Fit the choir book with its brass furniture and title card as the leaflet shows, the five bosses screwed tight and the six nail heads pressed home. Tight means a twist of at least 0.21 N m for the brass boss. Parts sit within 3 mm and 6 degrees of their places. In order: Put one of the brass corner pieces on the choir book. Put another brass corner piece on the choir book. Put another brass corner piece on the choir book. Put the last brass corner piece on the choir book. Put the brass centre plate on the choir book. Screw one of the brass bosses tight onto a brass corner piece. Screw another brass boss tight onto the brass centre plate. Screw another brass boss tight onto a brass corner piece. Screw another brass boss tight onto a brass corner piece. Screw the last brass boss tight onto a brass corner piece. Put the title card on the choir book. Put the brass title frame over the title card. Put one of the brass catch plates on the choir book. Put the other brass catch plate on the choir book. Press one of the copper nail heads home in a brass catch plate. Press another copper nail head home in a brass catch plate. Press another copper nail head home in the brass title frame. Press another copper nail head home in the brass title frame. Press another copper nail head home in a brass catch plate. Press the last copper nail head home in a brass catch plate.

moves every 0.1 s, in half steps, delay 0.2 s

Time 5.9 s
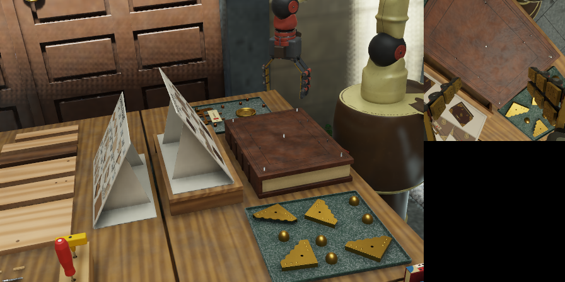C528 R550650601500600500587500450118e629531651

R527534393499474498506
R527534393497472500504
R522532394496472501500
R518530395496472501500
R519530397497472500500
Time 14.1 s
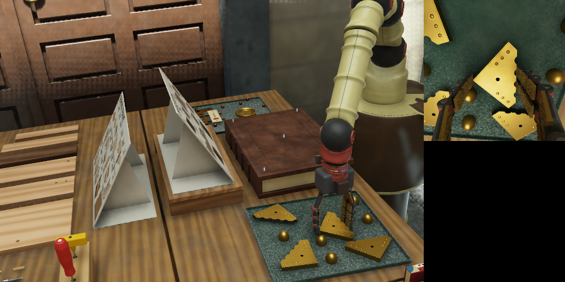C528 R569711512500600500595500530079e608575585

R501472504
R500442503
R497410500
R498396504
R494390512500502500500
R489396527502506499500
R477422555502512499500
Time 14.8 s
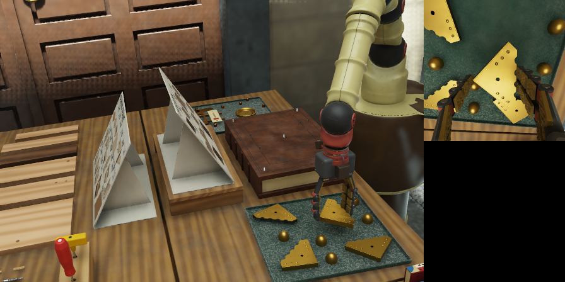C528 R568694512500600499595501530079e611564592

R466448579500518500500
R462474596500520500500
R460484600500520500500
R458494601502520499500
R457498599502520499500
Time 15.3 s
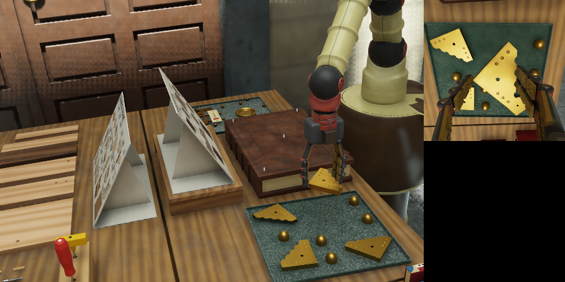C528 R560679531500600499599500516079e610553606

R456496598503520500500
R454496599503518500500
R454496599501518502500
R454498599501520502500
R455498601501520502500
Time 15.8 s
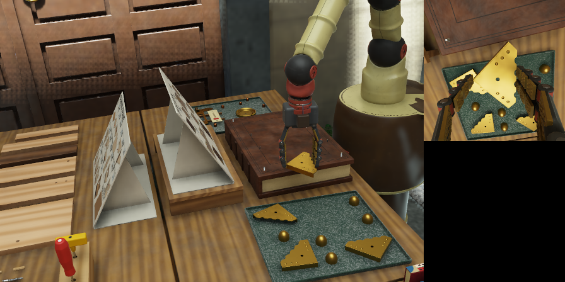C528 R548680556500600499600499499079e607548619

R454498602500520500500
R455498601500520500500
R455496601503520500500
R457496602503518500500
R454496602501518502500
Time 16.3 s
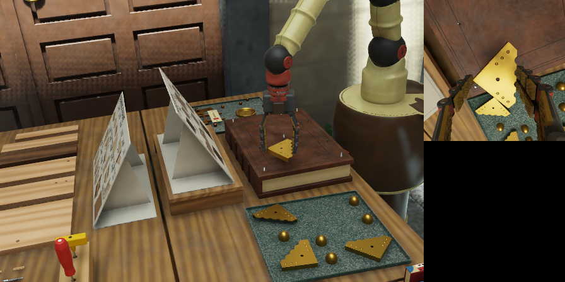C528 R537680581501600499598499482079e604545631

R454496602501520502500
R457496602503520500500
R458496604503520500500
R457496602501520502500
R457496602501518502500
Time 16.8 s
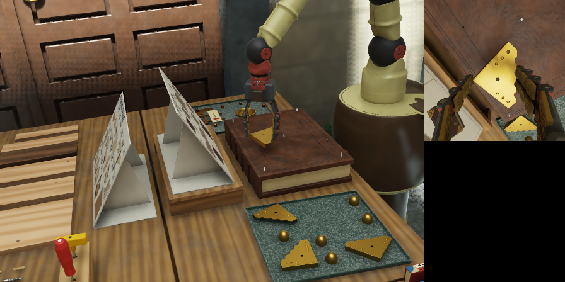C528 R525680607500600499594499465079e600544641

R458496601501518502500
R459498592503518500500
R462498583502516499500
R467496568500514500500
R476494553501510502500
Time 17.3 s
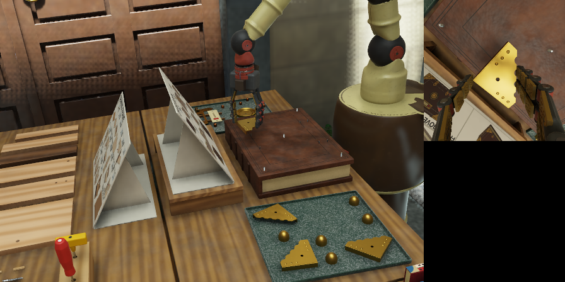C528 R516680629500600499588499452079e595545651

R490494532501506502500
hold
hold
hold
hold
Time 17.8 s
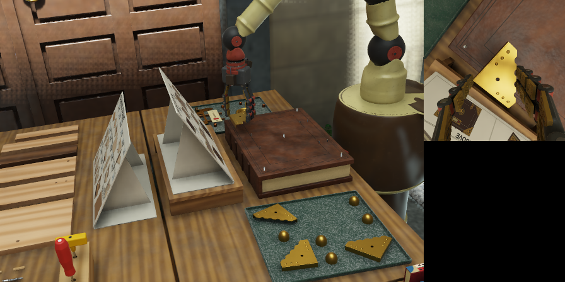C528 R511680638500600499584499446079e593546653

hold
R503496497
hold
hold
hold
R497498515
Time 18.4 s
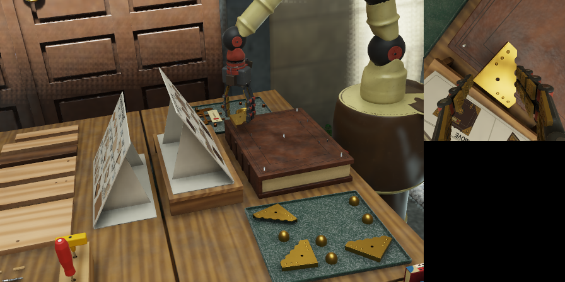C528 R511680637500600499584500446079e593546653

R492500532
R486502550
R484502562
R480502568
R481506565
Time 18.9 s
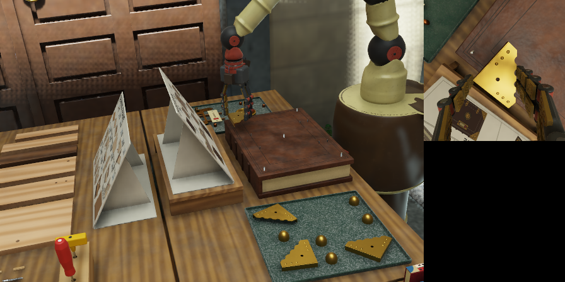C528 R509681646500600499584499446079e591547657

R484518557
R490532544
R496538524
R501532507
R504516499
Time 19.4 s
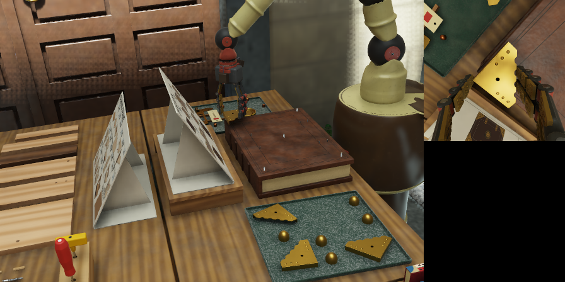C528 R504687659500600499584499446079e586551662

R504502499501500502500
hold
hold
hold
R500500497
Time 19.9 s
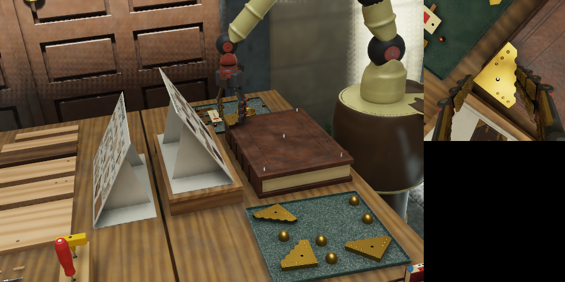C528 R505690659500600500584500446079e585552662

R502502496
R503504497
R504504499
R504504499
R504504499
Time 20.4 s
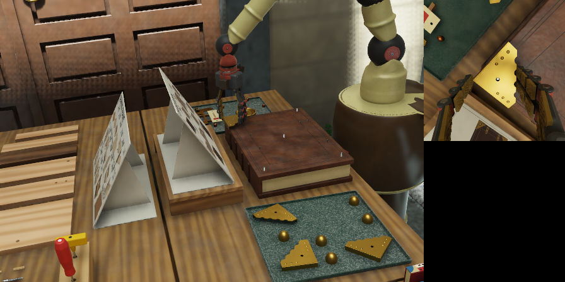C528 R505692659500600500584500446079e584552662

hold
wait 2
R503498500
R503500500
hold
R503500500501500502519
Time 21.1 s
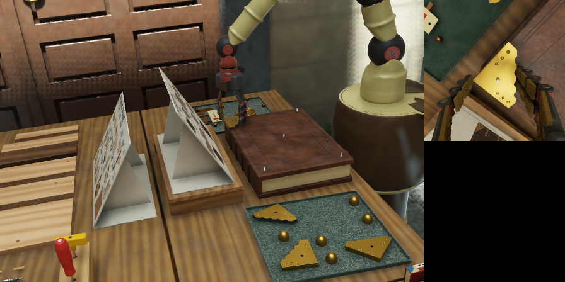C528 R505693659500600499584499446079e583553662

hold
hold
hold
hold
R504500499
hold
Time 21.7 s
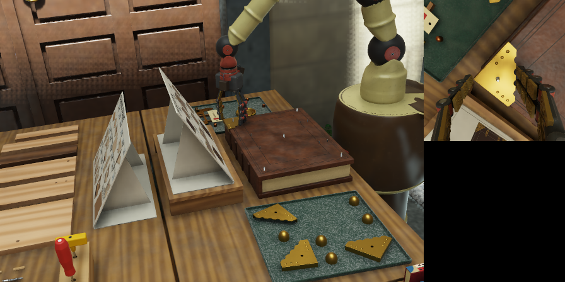C528 R505693659500600500584500446091e583553662

hold
hold
hold
R502470499
R502444496500502500500
R507424477500510500500
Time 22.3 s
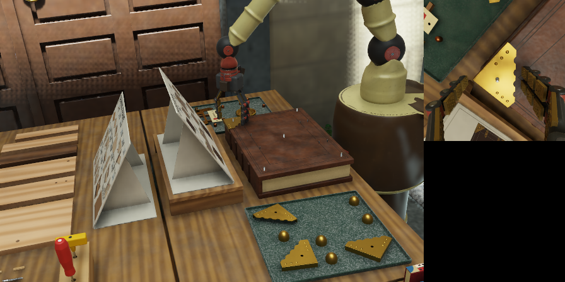C528 R505692659500600500584500446098e584552661

R515428452500518500500
R519448422500526500500
R525474405499528498500
R529492394499530498500
R527496390500530500500
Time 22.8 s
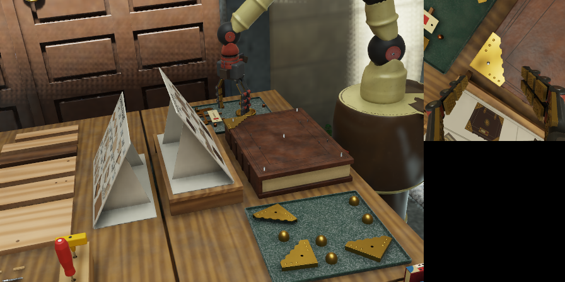C528 R508678645500600500574500433098e592546656

R525496392500530500500
R524496393497530500500
R522498394497530500500
R524500393497530500500
R525500395497530500500
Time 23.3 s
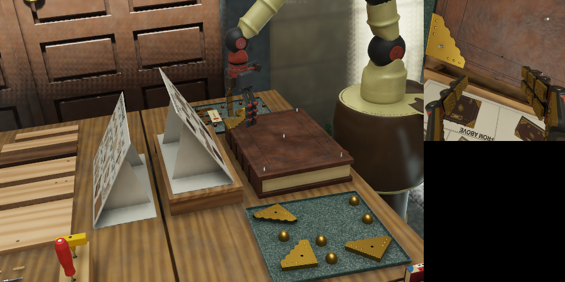C528 R514678620499600500556501417098e595546645

R528498395497530500500
R528496395497530500500
R529494396499530498500
R529494396499530498500
R528496395497530500500
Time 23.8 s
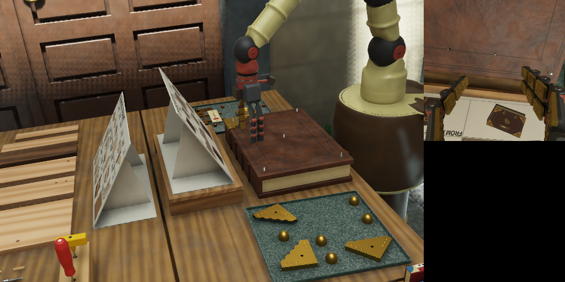C528 R521678590500600501529501404098e596548633

R528498395497530500500
R525496395497530500500
R525498395498530501500
R526502396498530501500
R528506398497530500500
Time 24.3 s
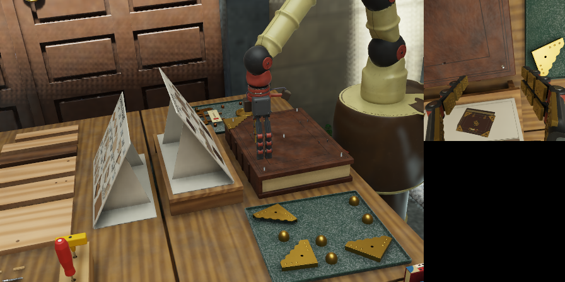C528 R526678565500600501505501400098e596553620

R523512401497530500500
R519534415497528500500
R516560431497526500500
R509576454497516500500
R501578473
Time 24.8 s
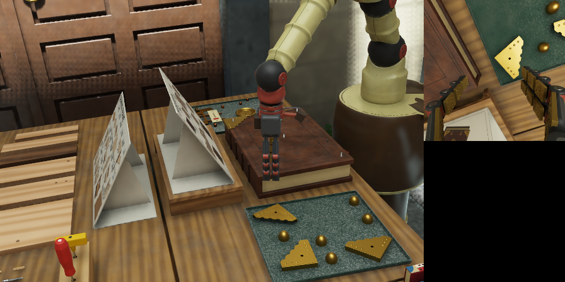C528 R532683540500600501478501402098e595563605

R498568488
R499552493
R500526497498500501500
hold
R501496502
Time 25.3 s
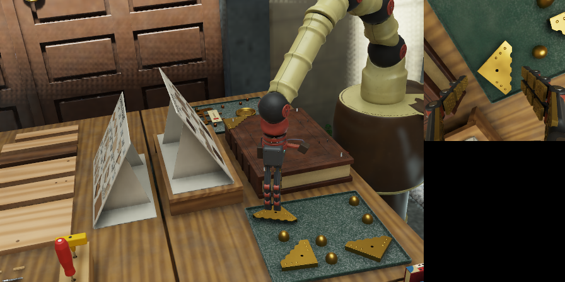C528 R533701533500600500474500404098e591572599

hold
hold
hold
R501496504
R499496506
hold
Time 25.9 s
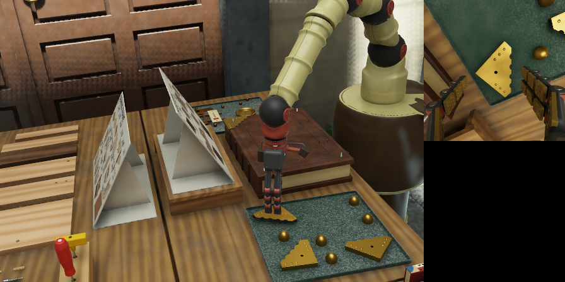C528 R533701533500600500473500404098e591572599

hold
R501496504
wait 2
R503514503
R504532505
R504546505
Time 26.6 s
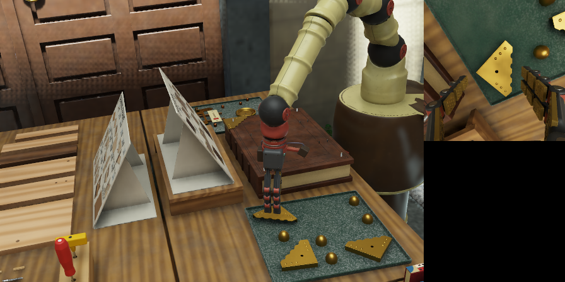C528 R532702534499600500473500404098e591573599

R501540504
R501524504
hold
hold
hold
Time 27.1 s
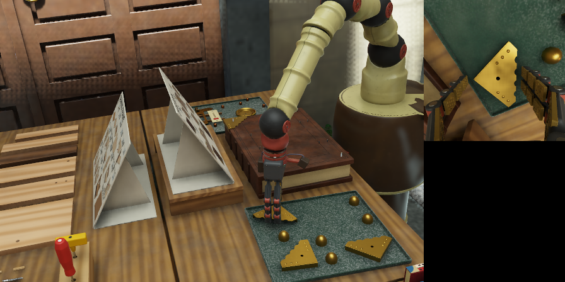C528 R533711534500600500473500404098e589577597

hold
R501498502500500500475
hold
hold
hold
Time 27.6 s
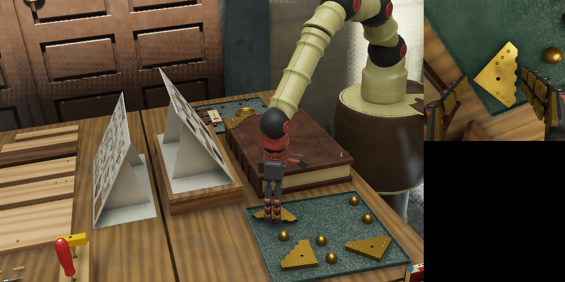C528 R533711534500600500473500404097e589577597

hold
hold
hold
hold
R500496503500500500493
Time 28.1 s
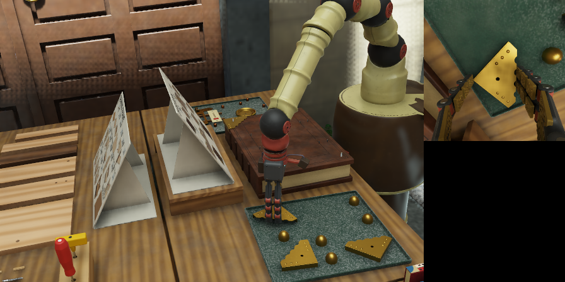C528 R533711534500600500474500404079e589577597

R500496503500500500504
hold
R503496503
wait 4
R501470502
R500442503
R498408501
R502392506
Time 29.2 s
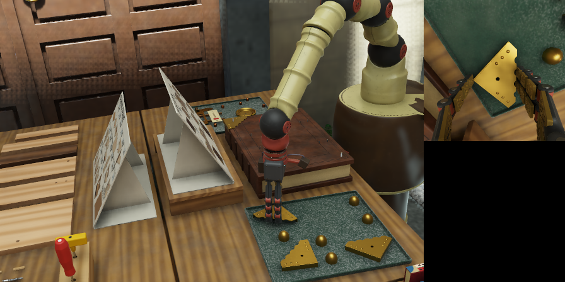C528 R533708534500600501473500404079e590574598

R503386510
R506394523500502500500
R513422554500506500500
R518450586499508498500
R523474605500508497500
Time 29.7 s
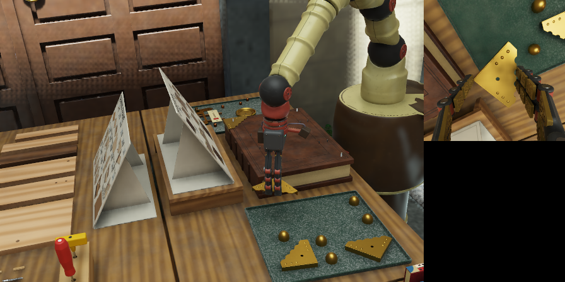C528 R534682539499600500472499404079e597560607

R526486608502506499500
R526494605503506500500
R525498604502508499500
R523496605502508499500
R522496606502508499500
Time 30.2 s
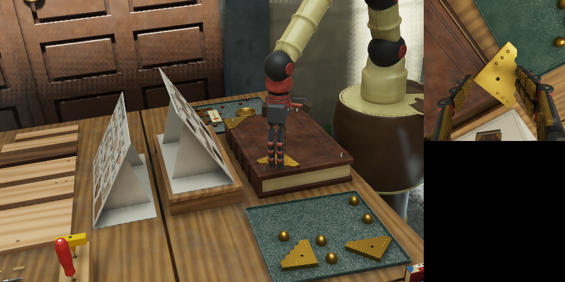C528 R539679562499600499467499406079e604548623

R522496606501506502500
R523498608500506500500
R527498607502508499500
R527500607502508499500
R526498605503508500500
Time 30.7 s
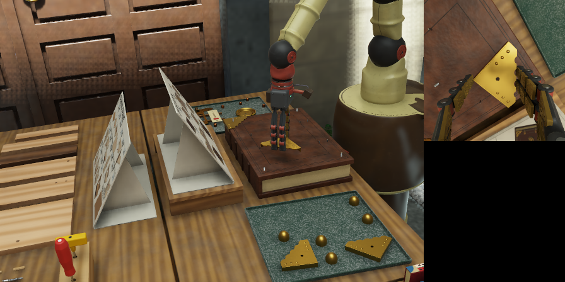C528 R545679589499600499461499408079e611541638

R527498607503506500500
R526496608503506500500
R525496606502508499500
R523496605502508499500
R523498605503508500500
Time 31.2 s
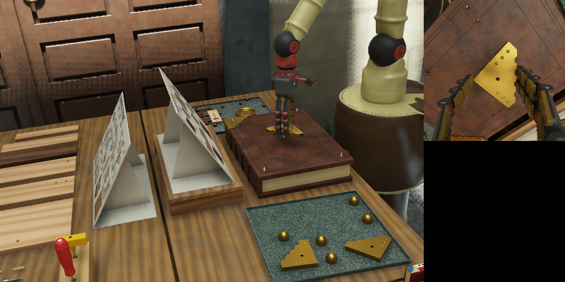C528 R553680618500600499454499411079e620537650

R523498605503506500500
R526496605503506500500
R525496598503506500500
R524496589503506500500
R517498574503506500500
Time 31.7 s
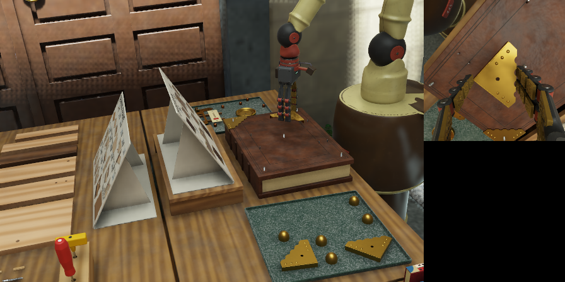C528 R558680641499600499449499414079e629534659

R512498560
R506498536
hold
R501496502502500499500
hold
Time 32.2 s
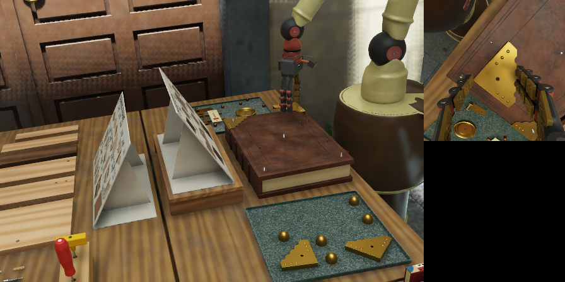C528 R562680656499600500446500416079e632534662

hold
R507500515
R514502530
R523504544
R528506550
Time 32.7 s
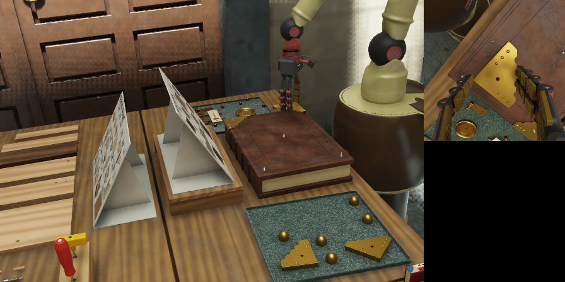C528 R563681658500600500446500416079e633534663

R529508554
R526510554
R522520549
R520530543
R514534527
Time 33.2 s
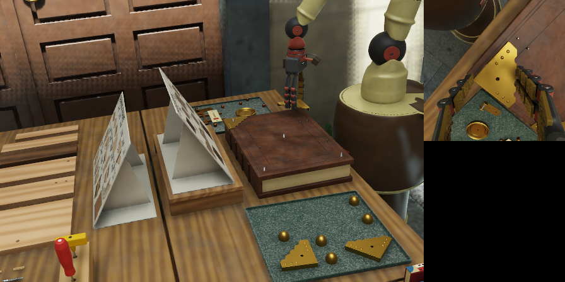C528 R569684671500600499446499416079e635534665

R506530511
R501516502501502502500
hold
R503496500
hold
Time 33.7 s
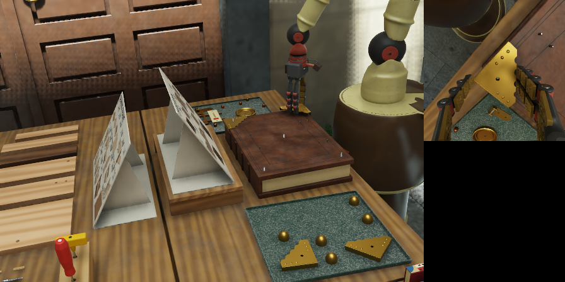C528 R570690674500600500446500416079e630536666

hold
hold
hold
R502498499
hold
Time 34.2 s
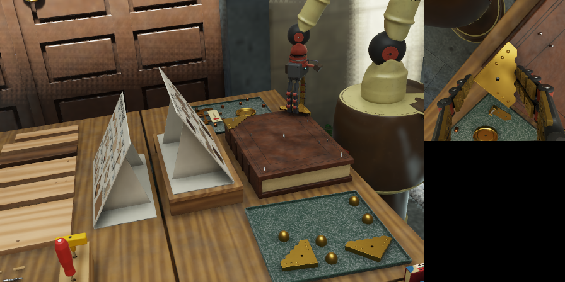C528 R570690674499600500446500416079e630536666

hold
R503496500
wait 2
R503496503500498500500
hold
R503500503
R503502500
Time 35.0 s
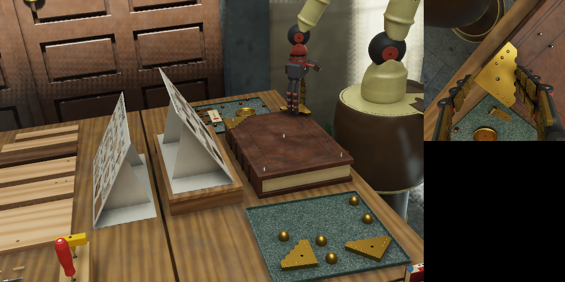C528 R570690674500600500446500416079e630536666

R503504500
R503504500
R503504500
R501504502
hold
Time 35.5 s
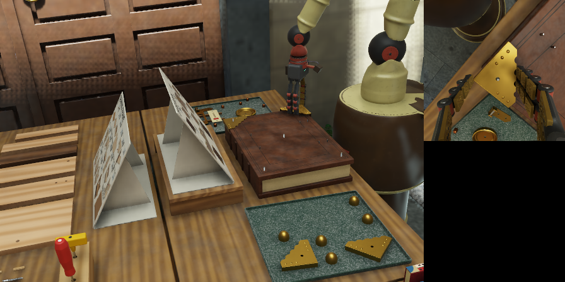C528 R571692674500600500446500416079e628536666

hold
hold
R501500502500500500519
hold
hold
hold
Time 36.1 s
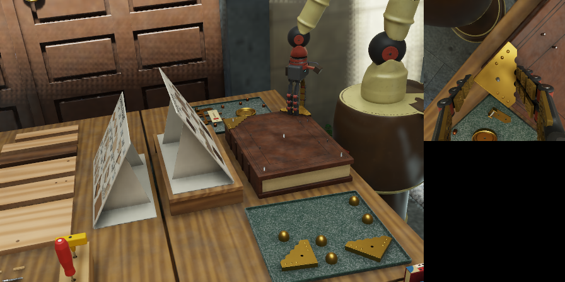C528 R571693674499600499446499416079e628536667

hold
hold
hold
hold
hold
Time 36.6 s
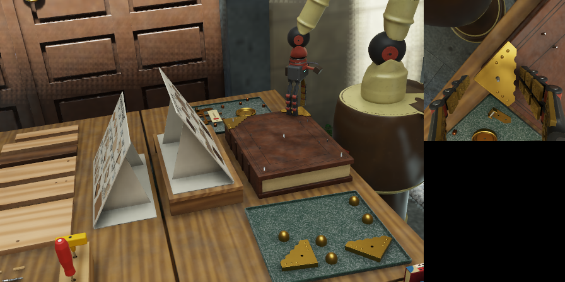C528 R570693674500600500446499416098e628537667

hold
R502472499
R501444494
R503424472500496500500
R506426444500494500500
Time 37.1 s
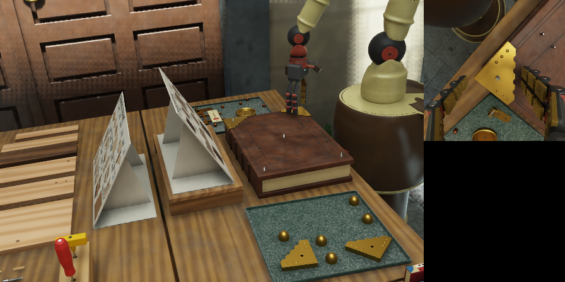C528 R570688674499600500446499416098e633535666

R507452414500490500500
R511480396499488498500
R514496388499486498500
R514496388499486498500
R514496391497486500500
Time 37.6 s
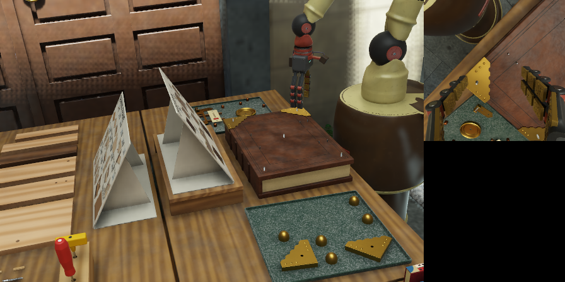C528 R572678650499600502455501411098e642532663

R514496391496486498500
R516498389494488499500
R516500386494488499500
R519500387496486498500
R518496385496486498500
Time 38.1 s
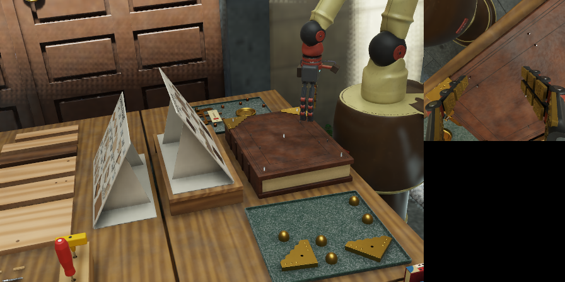C528 R576678622499600502465501406098e639533658

R518496385496486498500
R515496385496486498500
R515498385496486498500
R514498388496486498500
R514498388496486498500
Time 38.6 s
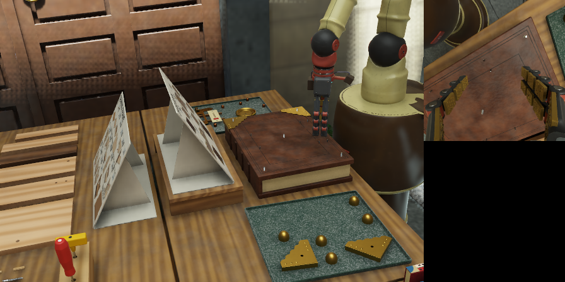C528 R579678595499600502476501403098e632534647

R513498386497486500500
R513498386497488500500
R514498388497488500500
R514498388496486498500
R514496388496486498500
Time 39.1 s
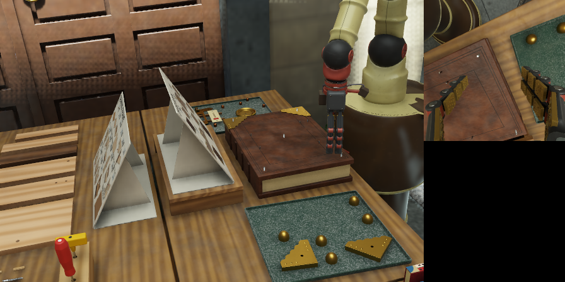C528 R582678564499600502488501401098e626539631

R515496385497486500500
R518498385497486500500
R519504387497486500500
R514510391497486500500
R514520393497486500500
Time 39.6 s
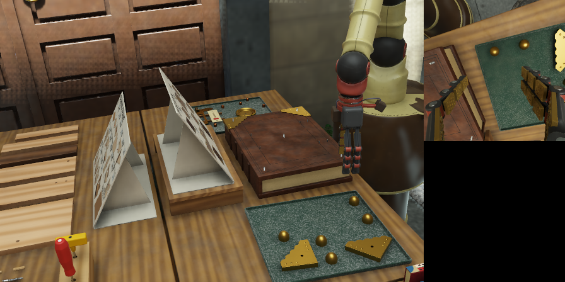C528 R585678537500600501499501400098e623546613

R513530392497486500500
R514534393497488500500
R512536395497488500500
R512532395496488501500
R514534396496492501500
